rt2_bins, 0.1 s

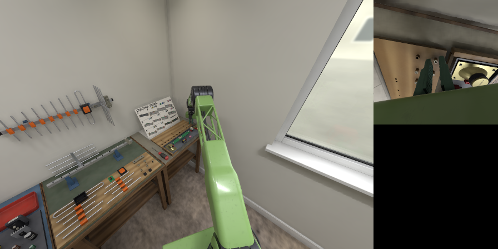R 1077 -184 9, 0 1 -100, -52 -85 0, 16. Base. Camera 25 170 760, 79 -23 -56, -28 -96 0

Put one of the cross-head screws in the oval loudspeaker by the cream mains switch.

0 128 129 127 128 128 128 216 128 128 128
